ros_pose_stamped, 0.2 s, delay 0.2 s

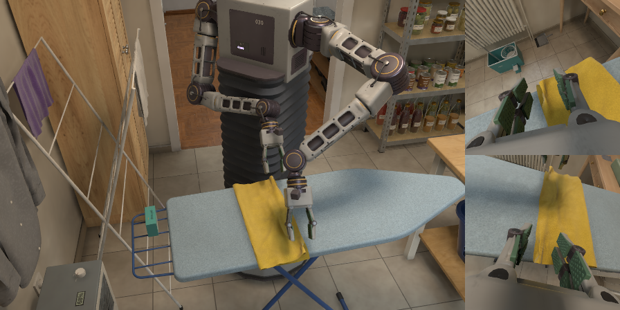R 367 280 956, 52 47 -71, 67 -74 -1, 50. L 597 519 948, 51 43 -74, 65 -76 0, 52. Camera 1423 896 1917, -64 -49 -59, -59 81 -3
right_pose: {position: {x: 0.3665, y: 0.2800, z: 0.9561}, orientation: {x: -0.864, y: -0.329, z: -0.354, w: 0.140}}
right_gripper: {position: 0.0497}
left_pose: {position: {x: 0.5973, y: 0.5188, z: 0.9476}, orientation: {x: -0.875, y: -0.322, z: -0.339, w: 0.123}}
left_gripper: {position: 0.0517}

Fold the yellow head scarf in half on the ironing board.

right_pose: {position: {x: 0.3659, y: 0.2791, z: 0.9584}, orientation: {x: -0.864, y: -0.329, z: -0.353, w: 0.139}}
right_gripper: {position: 0.0567}
left_pose: {position: {x: 0.5981, y: 0.5196, z: 0.9462}, orientation: {x: -0.875, y: -0.322, z: -0.339, w: 0.123}}
left_gripper: {position: 0.0447}
